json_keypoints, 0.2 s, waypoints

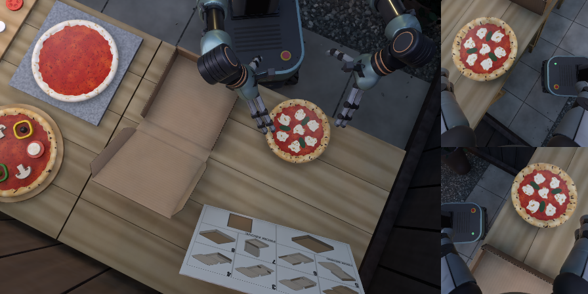R 516 -89 105, 9 54 -84, 99 0 10, 126, tips 0 -101 127, 12 102 129, -12 102 129. L 515 87 106, 9 -55 -83, -99 0 -11, 126, tips 0 101 126, 12 -102 129, -12 -103 129. Base. Camera 804 -234 1086, -16 1 -99, 9 100 0
{"right": {"points": [505.0, -153.5, 205.1, 442.9, -88.4, 97.3, 588.2, -88.7, 112.2], "thumb": [0.0, -101.0, 126.8], "index": [11.5, 102.2, 128.7], "middle": [-11.5, 101.7, 128.9]}, "left": {"points": [505.1, 152.5, 205.8, 442.8, 87.3, 98.1, 588.1, 86.6, 113.5], "thumb": [0.0, 101.4, 125.8], "index": [11.5, -102.2, 128.8], "middle": [-11.5, -102.7, 128.6]}, "base": [0.0, 0.0, 0.000]}

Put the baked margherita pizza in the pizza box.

{"right": {"points": [519.7, -150.5, 205.6, 456.8, -86.7, 97.3, 602.3, -86.9, 111.4], "thumb": [0.0, -97.0, 129.4], "index": [11.5, 97.5, 132.2], "middle": [-11.5, 95.9, 133.0]}, "left": {"points": [520.5, 150.0, 206.4, 456.9, 86.3, 98.6, 602.3, 85.5, 112.2], "thumb": [0.0, 97.3, 128.9], "index": [11.5, -99.0, 131.5], "middle": [-11.5, -98.9, 131.3]}, "base": [0.1, 0.0, 0.000]}
